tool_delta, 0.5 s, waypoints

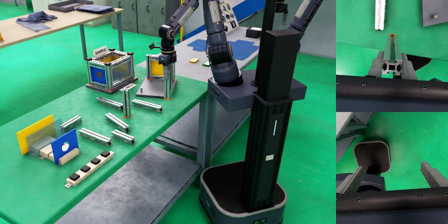R 662 537 2084, 0 100 0, 95 0 30, 110. L -4 686 1630, 0 100 -1, 46 1 89, 30. Base. Camera 888, 0 49 87, 100 0 0

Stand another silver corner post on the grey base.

R500500500 L588625479499500467491 B500500500
